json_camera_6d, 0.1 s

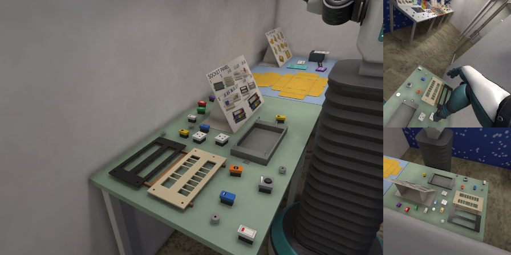R 204 -419 705, 5 88 47, -56 41 -72, 96, tips 15 -12 123, 23 106 124, 6 106 125, -10 40 66, -21 39 60. Base. Camera 599, -4 -87 -48
{"arm": {"position": [0.204, -0.419, 0.705], "rotation": [0.826, 0.230, -0.515, -0.563, 0.409, -0.719], "gripper": 0.096, "thumb": [0.015, -0.012, 0.123], "index": [0.023, 0.106, 0.124], "middle": [0.006, 0.106, 0.125], "ring": [-0.010, 0.040, 0.066], "little": [-0.021, 0.039, 0.060]}, "base": [0.000, 0.000, 0.000]}

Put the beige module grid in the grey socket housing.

{"arm": {"position": [0.190, -0.417, 0.698], "rotation": [0.805, 0.211, -0.555, -0.590, 0.382, -0.711], "gripper": 0.096, "thumb": [0.015, -0.012, 0.123], "index": [0.023, 0.106, 0.124], "middle": [0.006, 0.106, 0.125], "ring": [-0.010, 0.040, 0.066], "little": [-0.021, 0.039, 0.060]}, "base": [0.000, 0.000, 0.000]}
